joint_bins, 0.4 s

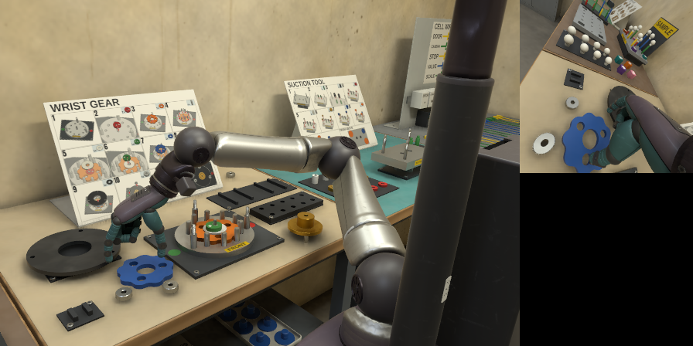R joints 36 70 107 106 -74 63 14, 454 253 891, 1 1 -100, 45 89 1, 56, tips 15 -2 124, 15 95 125, 7 43 74, -10 40 66, -21 39 60. Torso joints 499. Base. Camera -242 604 1338, 68 -65 -34, -68 -73 5

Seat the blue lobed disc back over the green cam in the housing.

128 133 119 133 122 120 130 147 128 128 128 128 128 128 128 128 128 128 128 128 128 128 128 128 128 128 128
